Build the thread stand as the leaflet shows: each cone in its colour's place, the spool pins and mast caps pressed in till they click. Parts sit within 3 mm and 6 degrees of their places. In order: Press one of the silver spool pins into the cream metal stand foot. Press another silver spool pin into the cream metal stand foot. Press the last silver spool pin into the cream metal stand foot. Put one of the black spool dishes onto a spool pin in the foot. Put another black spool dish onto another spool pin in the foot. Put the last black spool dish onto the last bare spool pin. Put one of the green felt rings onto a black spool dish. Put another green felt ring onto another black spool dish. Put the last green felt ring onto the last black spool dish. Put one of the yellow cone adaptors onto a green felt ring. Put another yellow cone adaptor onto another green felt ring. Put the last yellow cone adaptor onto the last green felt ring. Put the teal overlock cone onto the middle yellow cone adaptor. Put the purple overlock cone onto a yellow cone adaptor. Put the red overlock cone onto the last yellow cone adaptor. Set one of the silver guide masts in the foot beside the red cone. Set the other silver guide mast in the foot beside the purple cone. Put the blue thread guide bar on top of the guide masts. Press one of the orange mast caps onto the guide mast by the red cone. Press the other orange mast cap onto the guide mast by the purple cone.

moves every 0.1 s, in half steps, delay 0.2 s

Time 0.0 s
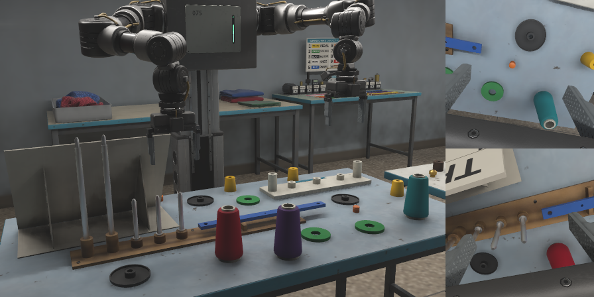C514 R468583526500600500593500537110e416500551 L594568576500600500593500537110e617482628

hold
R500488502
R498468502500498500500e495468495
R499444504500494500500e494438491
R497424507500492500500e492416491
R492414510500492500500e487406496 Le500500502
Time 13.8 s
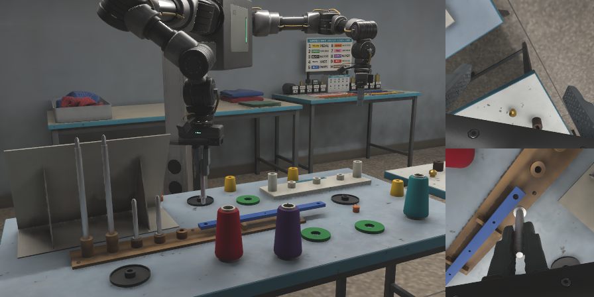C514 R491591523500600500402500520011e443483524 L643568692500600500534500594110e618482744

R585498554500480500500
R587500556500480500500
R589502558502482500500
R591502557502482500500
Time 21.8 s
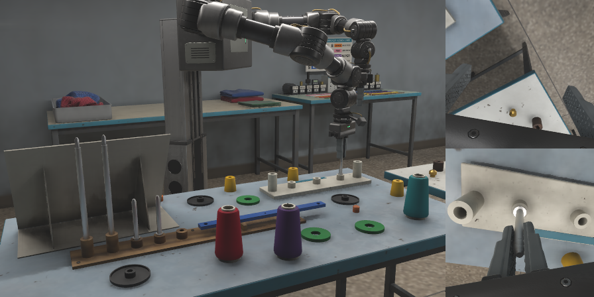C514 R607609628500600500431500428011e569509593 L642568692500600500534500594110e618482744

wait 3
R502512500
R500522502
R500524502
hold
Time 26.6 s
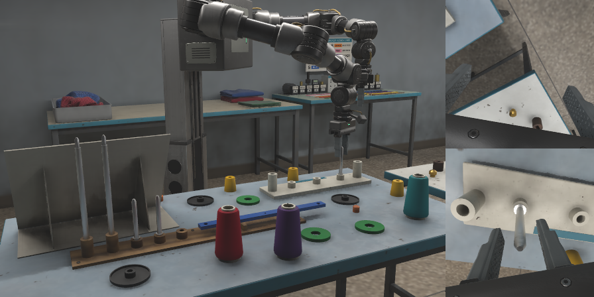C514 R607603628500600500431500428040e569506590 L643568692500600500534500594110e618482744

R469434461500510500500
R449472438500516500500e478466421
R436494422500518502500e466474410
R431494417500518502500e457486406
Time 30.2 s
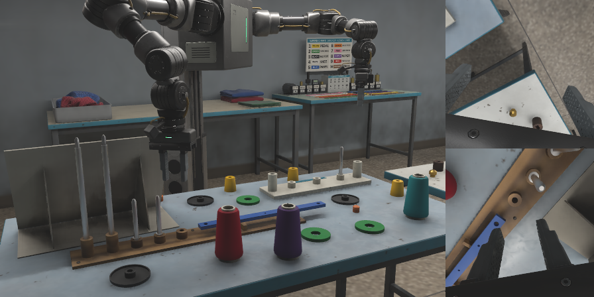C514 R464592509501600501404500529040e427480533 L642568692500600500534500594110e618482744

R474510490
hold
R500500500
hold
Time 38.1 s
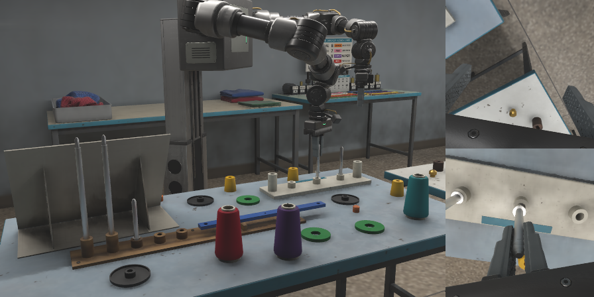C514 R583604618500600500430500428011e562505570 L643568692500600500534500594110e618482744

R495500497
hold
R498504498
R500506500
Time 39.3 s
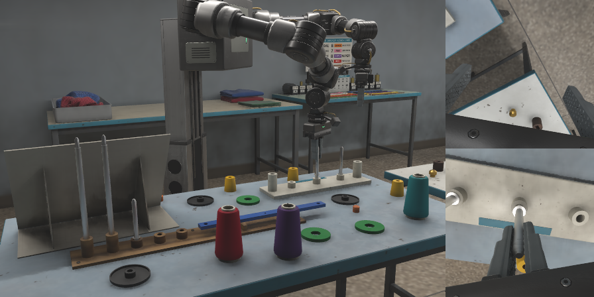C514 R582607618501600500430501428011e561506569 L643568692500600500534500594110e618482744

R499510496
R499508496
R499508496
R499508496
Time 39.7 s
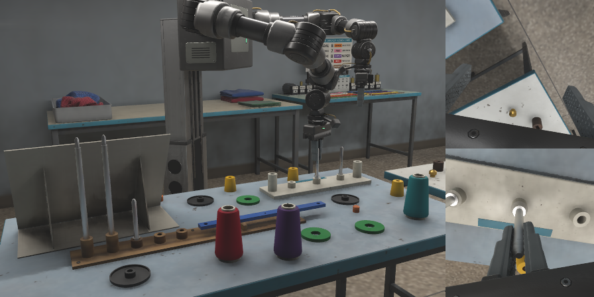C514 R582608618501600501430501428011e561507569 L643568692500600500534500594110e618482744

R499510496
R500500498500500500500
hold
hold
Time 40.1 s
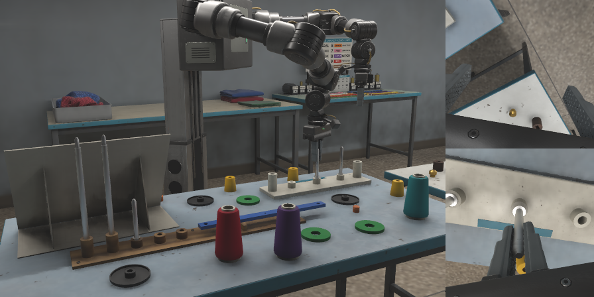C514 R582608618501600501430501428011e561508569 L643568692500600500534500594110e618482744

R500498498498500500500
hold
hold
R500500498
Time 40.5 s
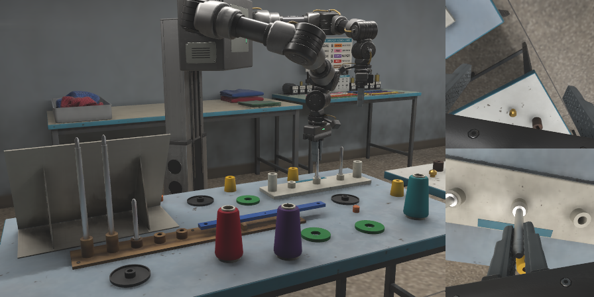C514 R582608618500600501430501428011e561508569 L643568692500600500534500594110e618482744

R498504498
R498510498
R498516498
R499518496
R499518496498500502500
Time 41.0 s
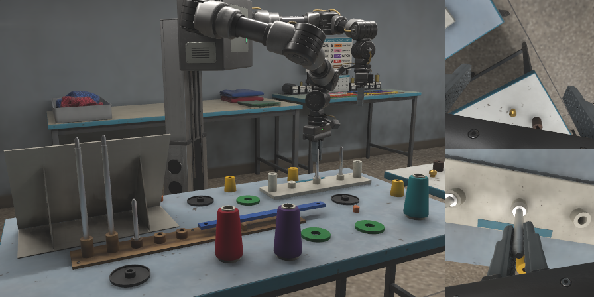C514 R582609618501600501430501428011e561508569 L642568692500600500534500594110e618482744

R499516496
R497520496
hold
R497522496
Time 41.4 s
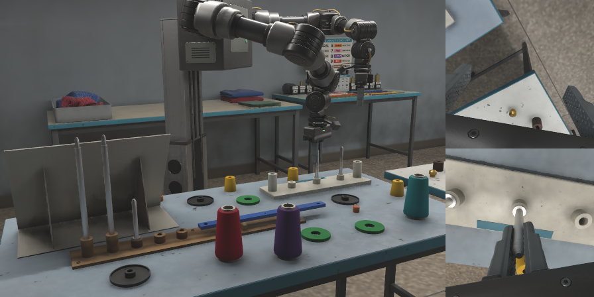C514 R583610618500600500430501428011e561509570 L642568692500600500534500594110e618482744

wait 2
R501508496
R499510496
R497508496
R497504494
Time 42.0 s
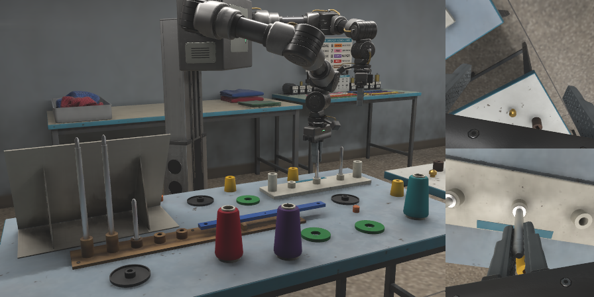C514 R583610618500600501430500428011e561509570 L642568692500600500534500594110e618483744

R497502494
R497498494
hold
hold
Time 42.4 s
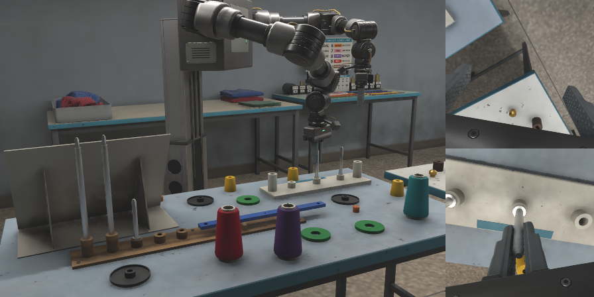C514 R582609618500600501431501428011e560509569 L643568692500600500534500594110e618482744

hold
hold
hold
R500500500500500500500
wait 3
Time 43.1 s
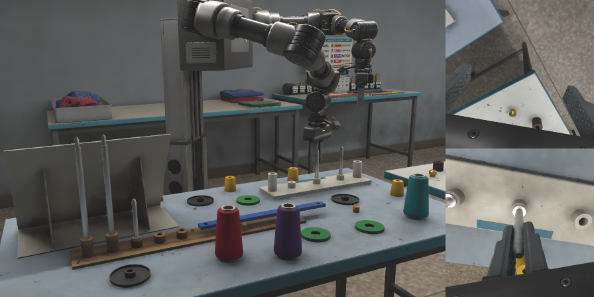C514 R582609618500600501430501428011e560509569 L643568692500600500534500594110e618482744

R498500500500500500529
hold
hold
hold
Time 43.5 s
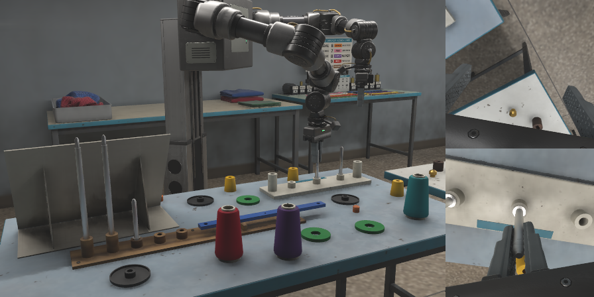C514 R582609618501600501431501428017e560509569 L643568692500600500534500594110e618482744

R500500500
hold
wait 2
R498478500498500500500
R496452499
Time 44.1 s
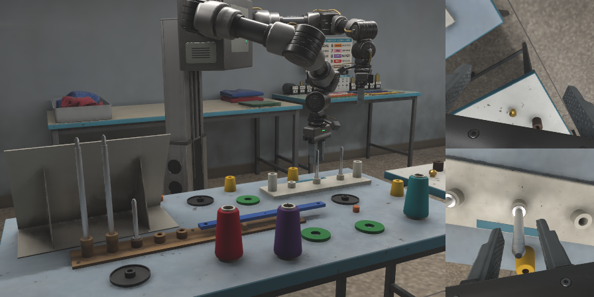C514 R582610618500600501431501428040e560509569 L643568692500600500534500594110e618482744

R493426495498500500500
R491414485498504500500
R482436465498516500500
R470468446498528500500
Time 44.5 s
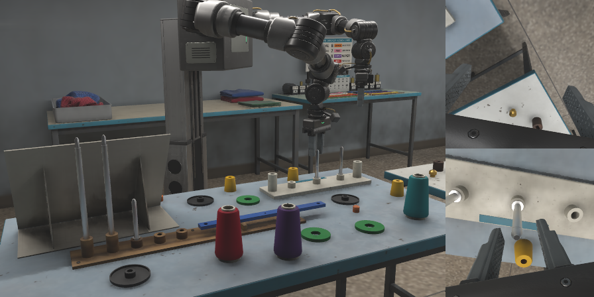C514 R581598617501600500430500428040e561499566 L643568692500600500534500594110e618482744

R460486436498536500500
R457490430498536500500e462484444
R456494433498536500500e465470449
R455494437496536501500e463472452
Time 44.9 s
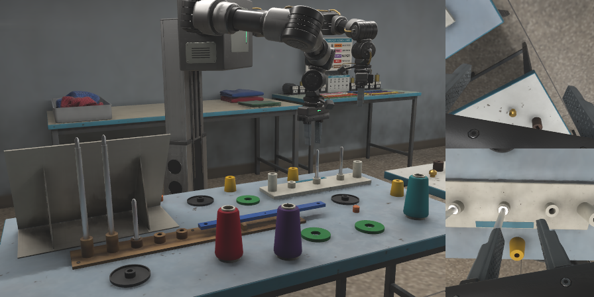C514 R575591605501600498417500445040e554496554 L643568692500600500534500594110e618483744

R454494435496536501500e455484449
R456498431498536500500e446492446
R456498431498536500500
R456496431498536500500
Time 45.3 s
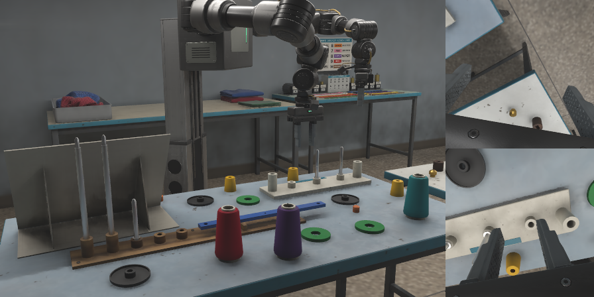C514 R565589591500600496405499469040e544491542 L643568692500600500534500594110e618482744

R454494433496536501500
R450492436496536499500
R448492436496536499500
R449496438498536500500
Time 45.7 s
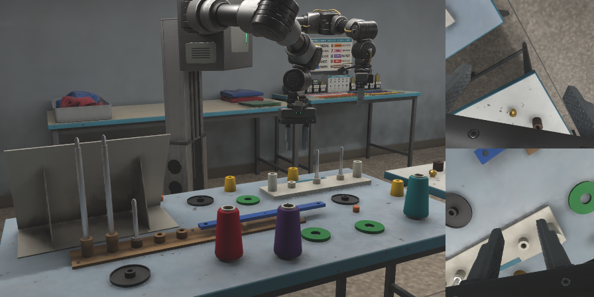C514 R555588576499600494400499497040e530490531 L643568692500600500534500594110e618482744

R447496440498536500500
R443496441496536501500e427490468
R441498441496536501500e426488472
R439502442496536503500
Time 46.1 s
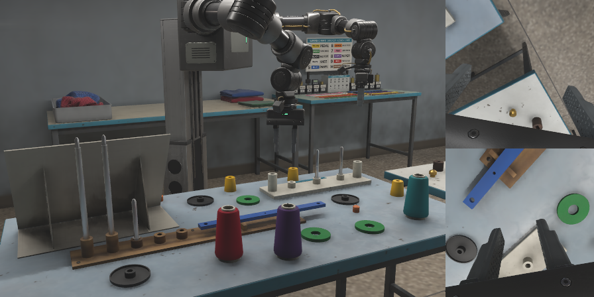C514 R544587562498600493403500524040e513489523 L643568692500600500534500594110e618482744

R437500440497536505500
R433498441497534505500
R431496443495536505500
R430498445495536505500
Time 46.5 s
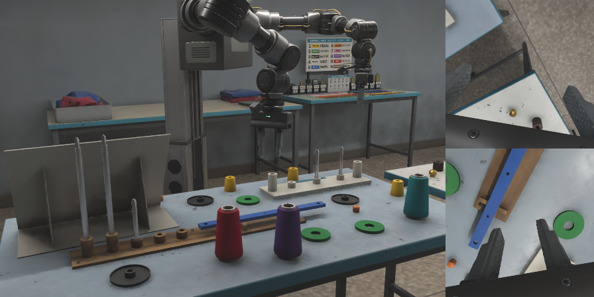C514 R530587549493599491413499549040e496487518 L643568692500600500534500594110e618482744

R428500448497536505500
R426502450497536505500
R422500450497536505500
R418500449497534505500
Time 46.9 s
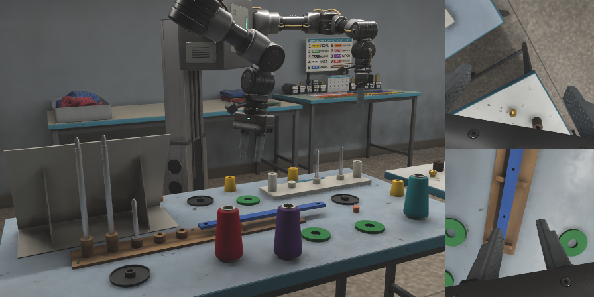C514 R515587538488599491429498571040e477487517 L643568692500600500534500594110e618482744

R418502449497534507500
R421502453495536507500
R423500452495536505500
R423500452497536505500
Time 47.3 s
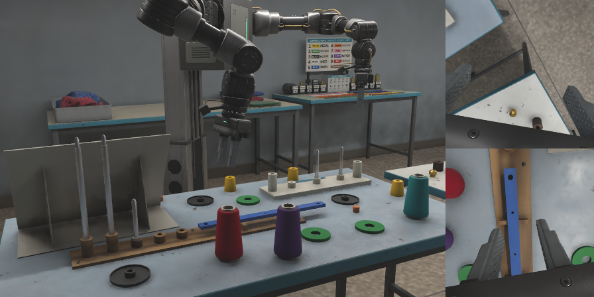C514 R498587527482598493451497587040e460486519 L642568692500600500534500594110e618482744

R421500453497536505500
R421500455495536505500
R420504457495534505500
R420508459497532505500e453502520
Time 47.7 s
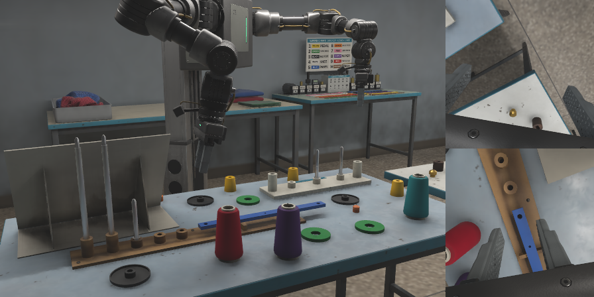C514 R481587516477597496476498597040e446485523 L643568692500600500534500594110e618482744

R416510462498526502500
R412512462498518500500
R411516465498512500500
R411520469500512500500
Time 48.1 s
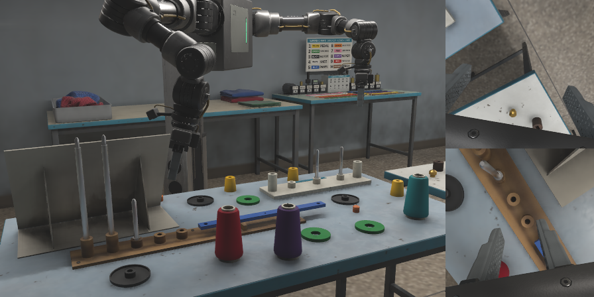C514 R463589507474597500498499600040e436485528 L643568692500600500534500594110e618483744

R428518474500510500500
R448512481498506500500
R474504490498504500500
R491500497
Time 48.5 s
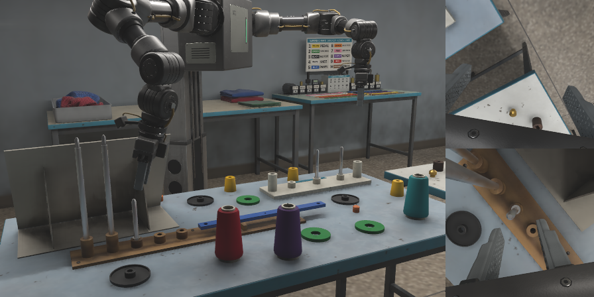C514 R445593501474597502506500600040e431484530 L642568692500600500534500594110e618483744

hold
hold
hold
R498508500e502506500
R498516500e506510497
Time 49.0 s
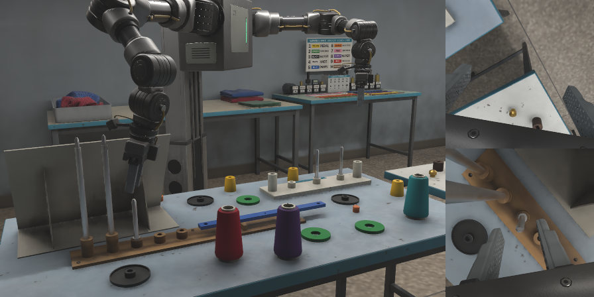C514 R443593500474597502507500600040e431484530 L643568692500600500534500594110e618483744

R499524496
R497532496
R496538499e535500480
R498540500e543500478
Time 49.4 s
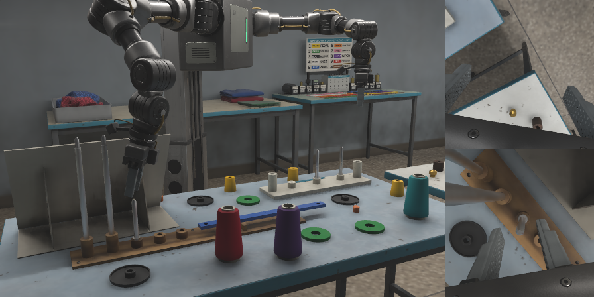C514 R443598500474597502507500600040e434486529 L642568692500600500534500594110e618482744

R500540500e545504478
R504538499
R500530500
R502520498
